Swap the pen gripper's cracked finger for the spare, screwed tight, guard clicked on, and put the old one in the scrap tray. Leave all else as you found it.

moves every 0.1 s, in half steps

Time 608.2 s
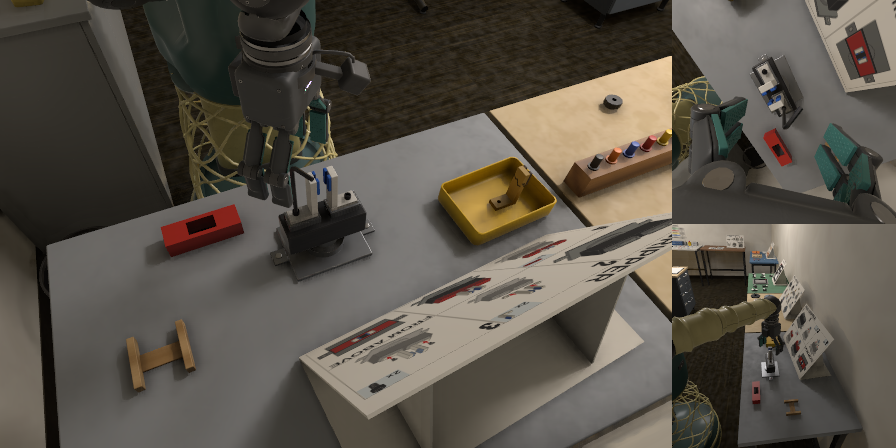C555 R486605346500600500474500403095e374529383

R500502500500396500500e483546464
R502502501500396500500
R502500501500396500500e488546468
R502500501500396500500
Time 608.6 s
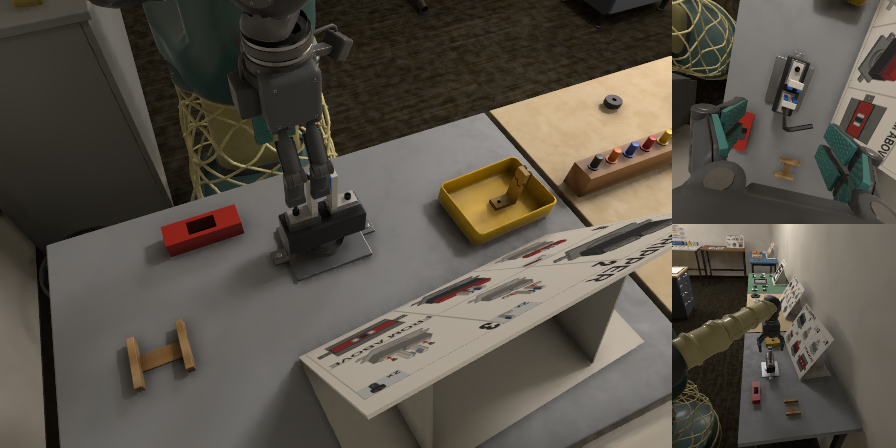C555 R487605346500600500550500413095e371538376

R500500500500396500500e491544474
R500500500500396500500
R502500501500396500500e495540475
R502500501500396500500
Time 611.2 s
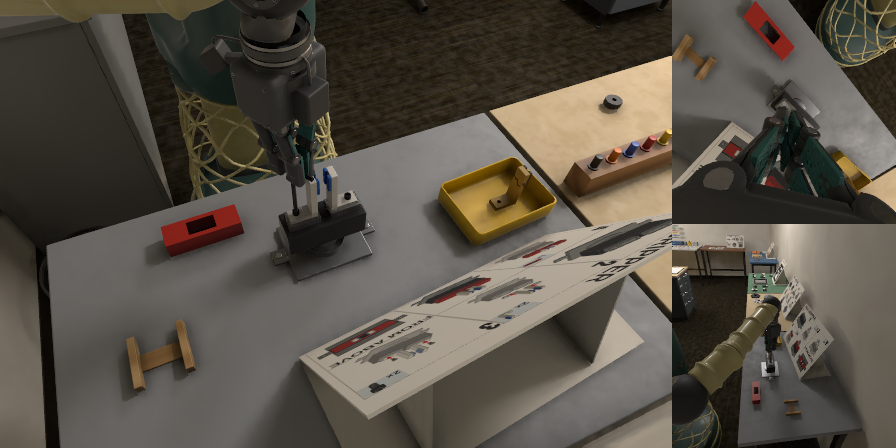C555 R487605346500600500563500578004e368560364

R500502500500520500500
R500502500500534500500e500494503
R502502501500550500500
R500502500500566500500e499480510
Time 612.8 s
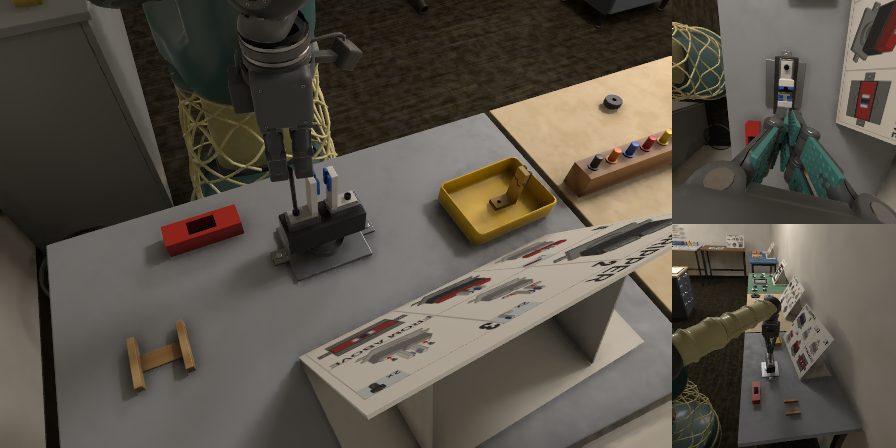C555 R486605346501600500508500400004e371536378

R502502501500592503500
R500500500500592503500e518460528
R500500500499592502500
R500500500500594500500e518460534
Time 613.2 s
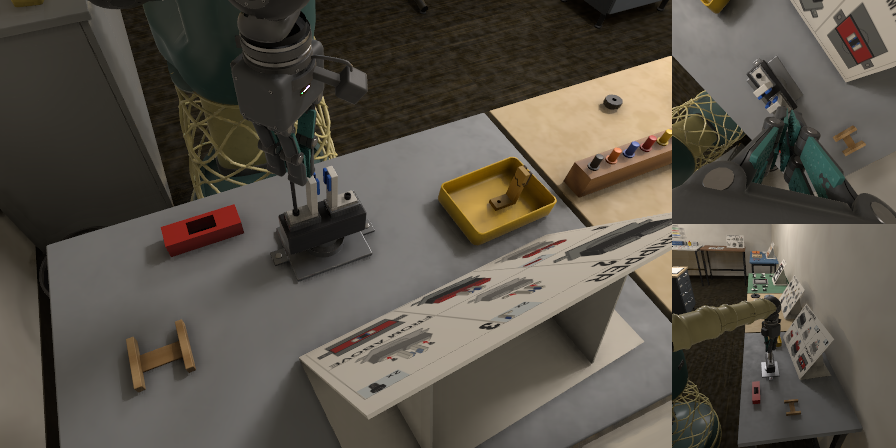C555 R486605346500600500442500418004e374527384

R500500500500594500500
R500500500502592501500e526460538
R502500501500592500500
R500500500500594500500e530458539
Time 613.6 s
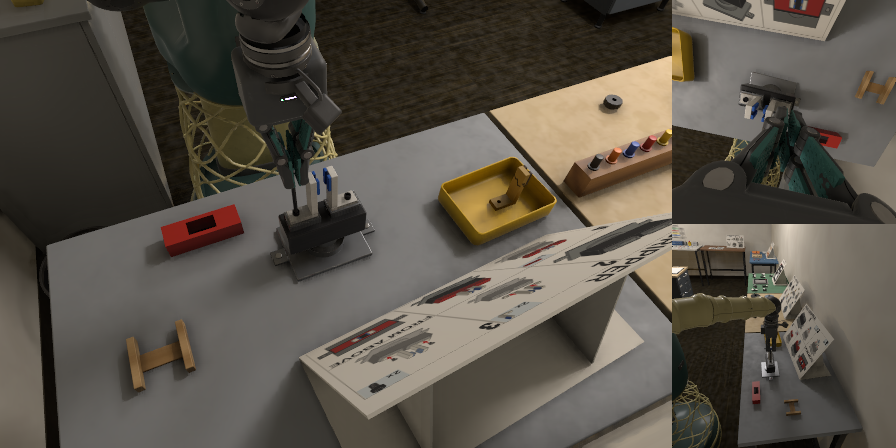C555 R486605347500600500403500475004e380518393

R500500500499594502500
R500500500499592502500e536460544
R502500501499592502500
R500500500500592500500
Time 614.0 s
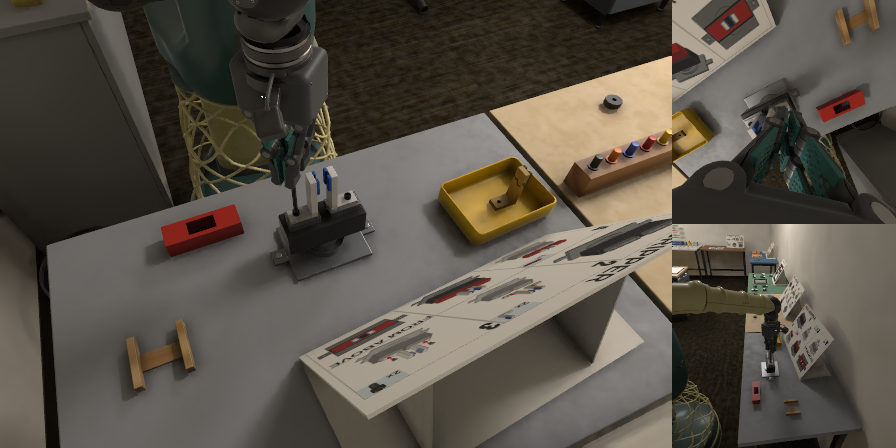C555 R487605347500600500406500535004e387509402

R500500500500592500500e545464552
R500500500499594502500e548466551
R500500500499594502500
R500500500499592502500e558468555
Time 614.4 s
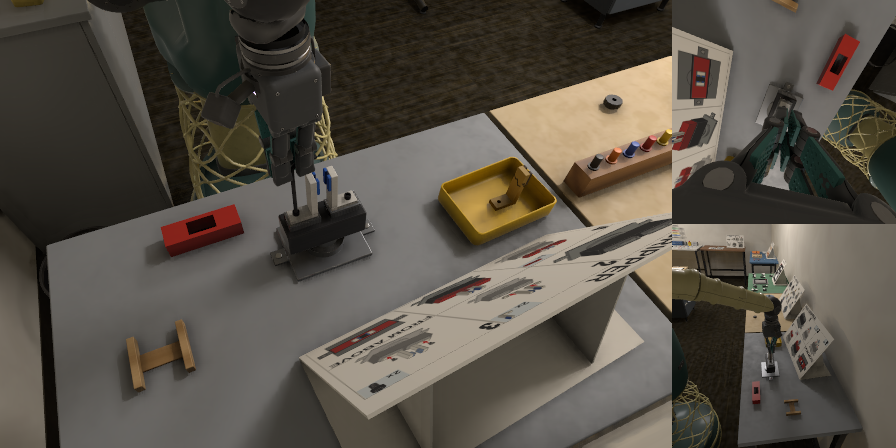C555 R487605347500600501459499591004e398502413

R502500501499592502500
R500500500499592502500e567476557
R500500500499592502500e567482554
R500500500500586503500
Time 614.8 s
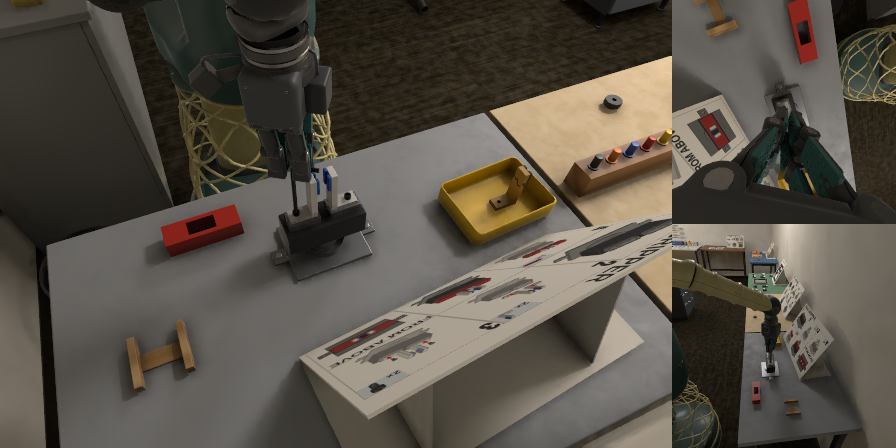C555 R487605346501600501519499598004e411497425

R500500500500574503500e559492545
R500500500500558503500
R500500500499542502500
R500500500499526502500e536498525
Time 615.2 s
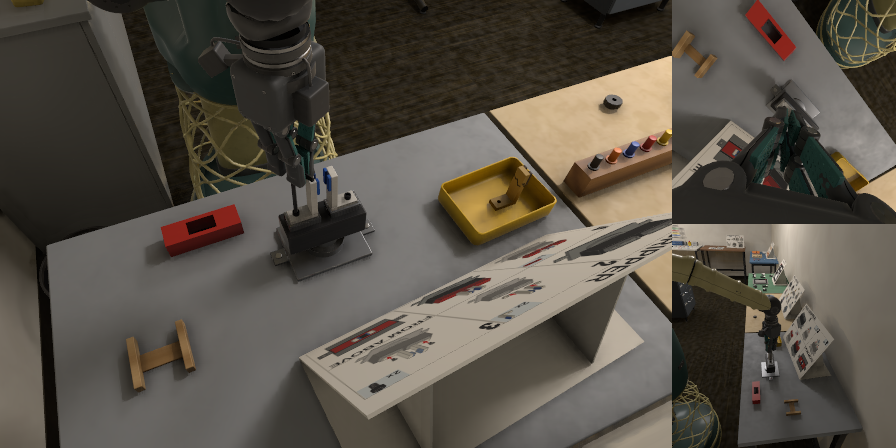C555 R487605346500600500562500578004e421495433

hold
hold
R500500500500500500500
hold
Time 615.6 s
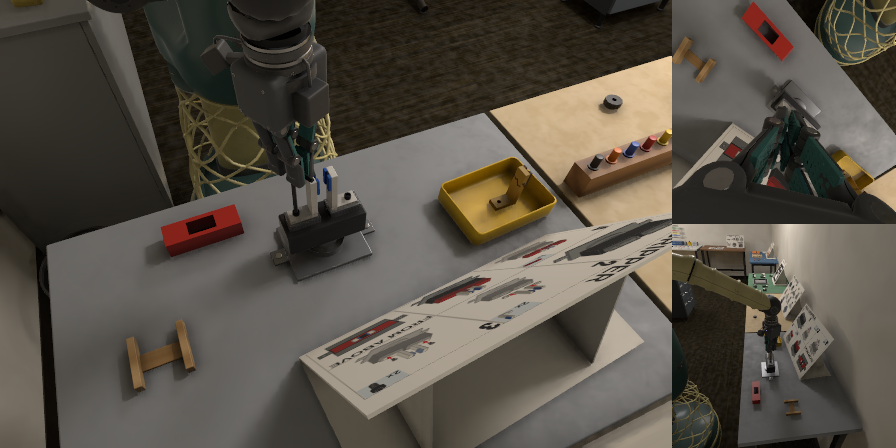C555 R487605346500600500564500577004e424495435

R500500500500500500540
R500500500500500500540
R500500500500500500540
R499500502500500500540
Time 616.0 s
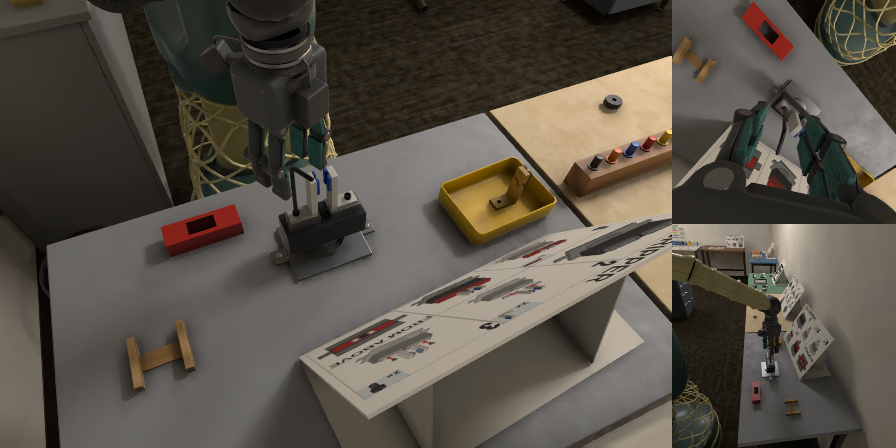C555 R487605346500600500564500577049e424495435

R502500501500500500540
R502500501500500500534
hold
hold
R500498500
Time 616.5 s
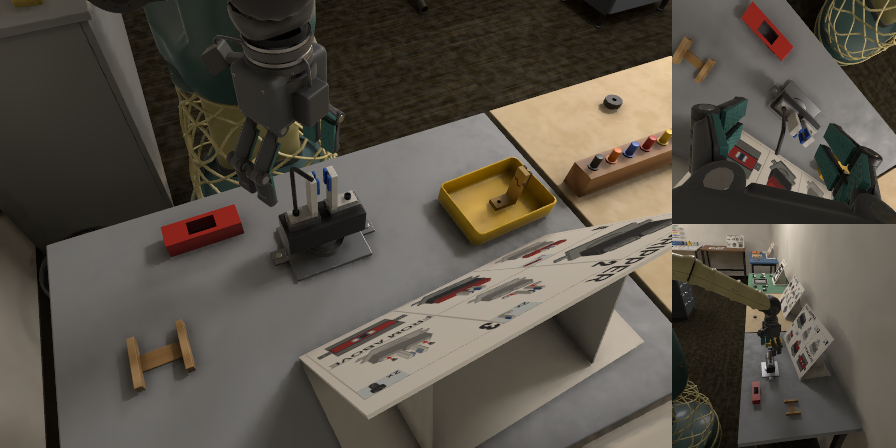C555 R487605346500600500564500577095e424495435

hold
hold
hold
R500500500500486500500
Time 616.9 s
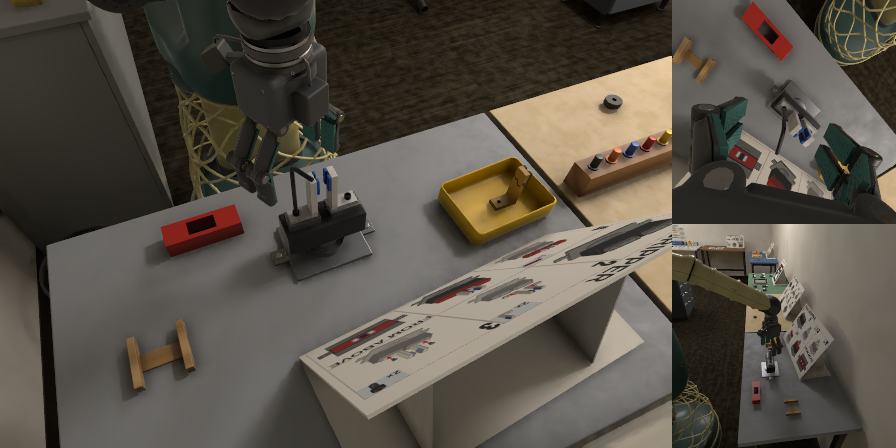C555 R487605346500600500564500577095e424495435

R500500500500468500500
R500500500500450500500
R500500500500436500500
R500500500500418500500e436510448
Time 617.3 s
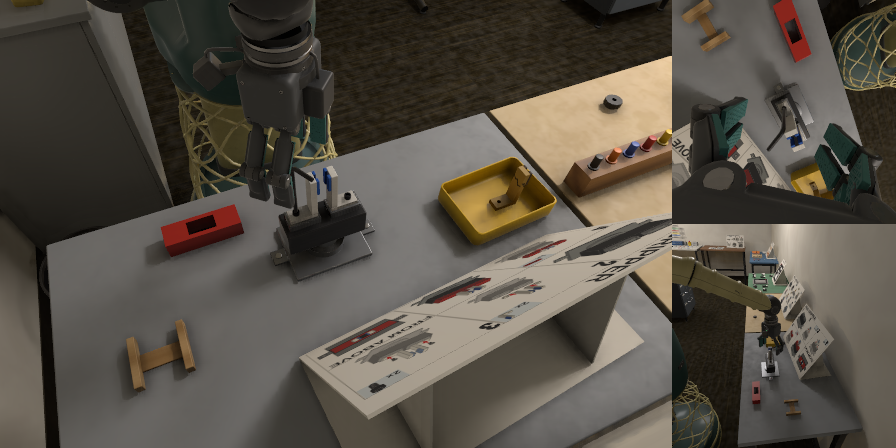C555 R487605346500600500526500596095e417496430

R500500500500402500500
R498502499500396500500e427522435
R502500501502396501500
R502500501502396501500e434532436
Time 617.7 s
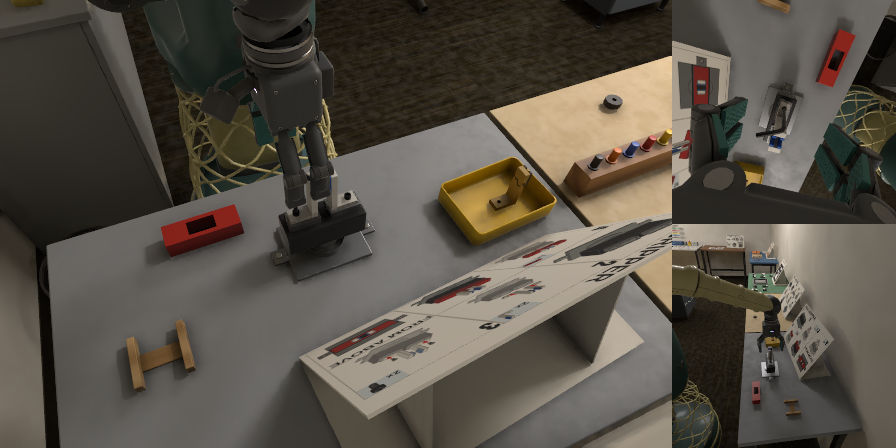C555 R487605346499600500459500591095e402500417

R500500500501396498500
R498500499501398498500e438540440
R500500500500398500500
R502500501500396500500e451544443
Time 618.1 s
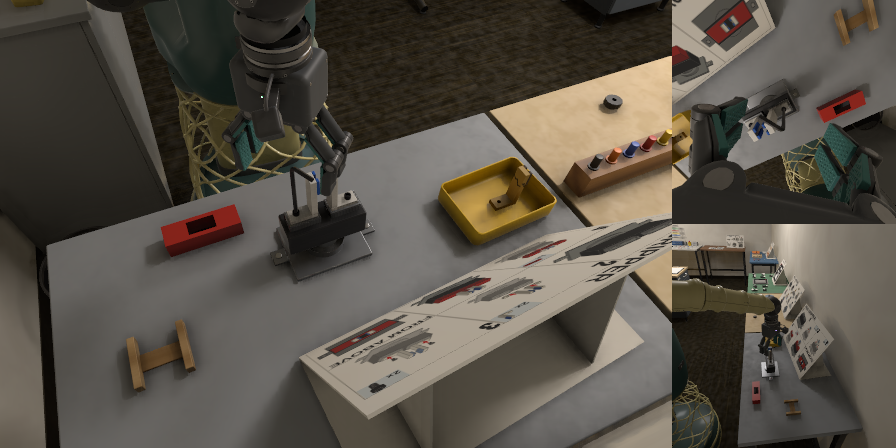C555 R487605346500600499404500527095e389508404

R502500501500396500500
R500502500500396500500e460548445
R502500501502396501500
R502500501502396501500e466550450
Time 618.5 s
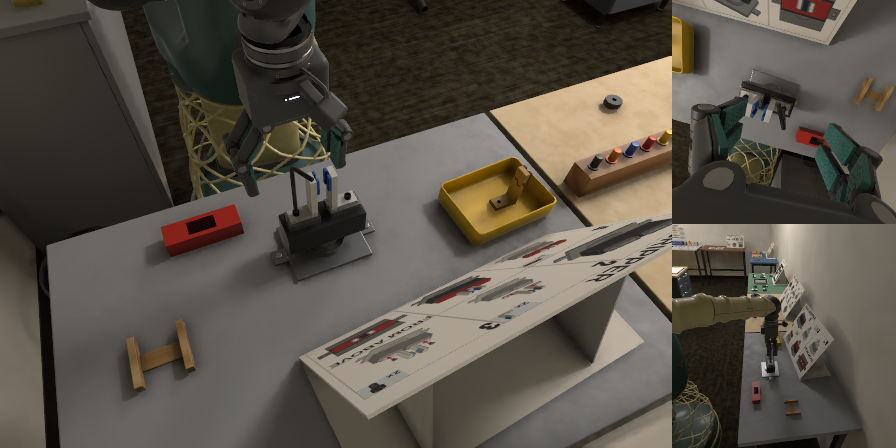C555 R487605346500600500413499450095e380518393

R500500500500396500500
R500502500501396498500e473550458
R500500500500396500500
R500500500500396500500e480548462
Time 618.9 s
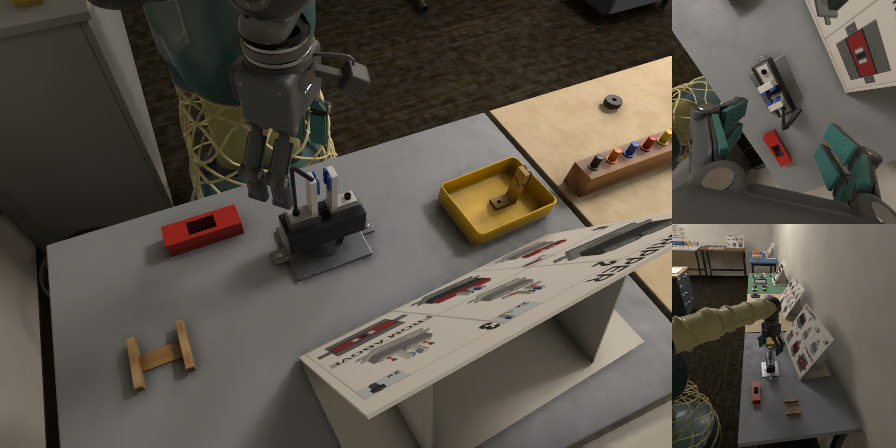C555 R486605346500600499474499403095e374528384

R502500501500396500500
R502502501500396500500e487548466
R502500501500396500500
R502500501500396500500e491544471
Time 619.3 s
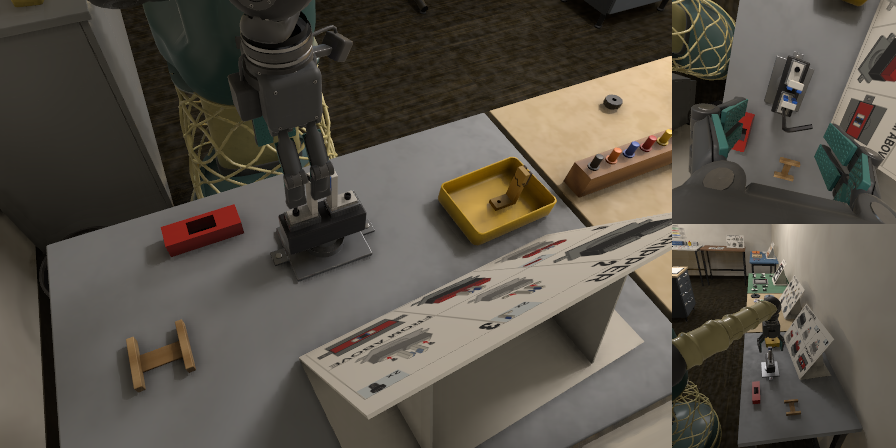C555 R487605346500600500541500409095e371538376

R500500500500396500500
R500502500502396501500e494542474
R502500501500396500500
R502500501500396500500e497542476
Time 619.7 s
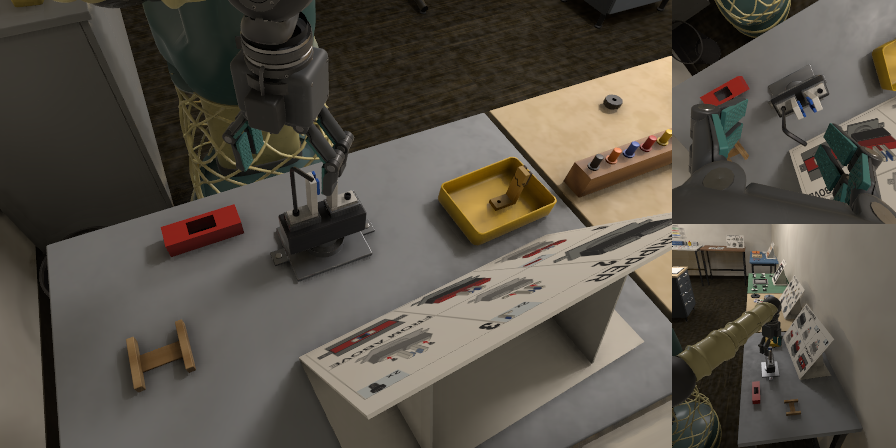C555 R487605346500600500597500474095e369547371

R500500500500396500500
R500500500500396500500e497538479
R502500501500398500500
R502500501500410500500e501532483
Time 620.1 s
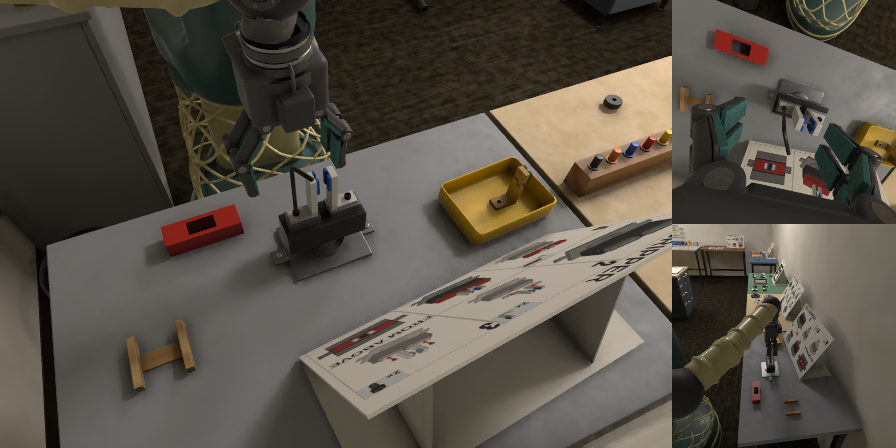C555 R487605346500600500587500549095e368555366

R500500500500426500500
R500500500500444500500
R500500503500462500500
R502500501500480500500e502510494
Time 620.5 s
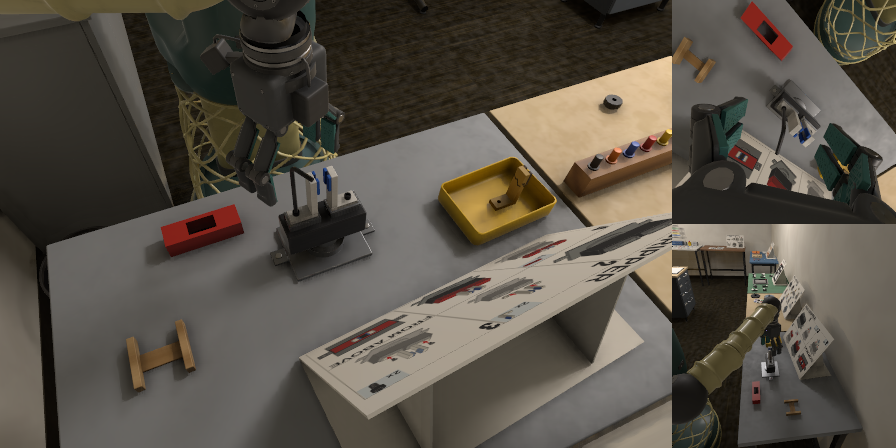C555 R487605346500600500563500578095e368559365

hold
hold
hold
hold
hold
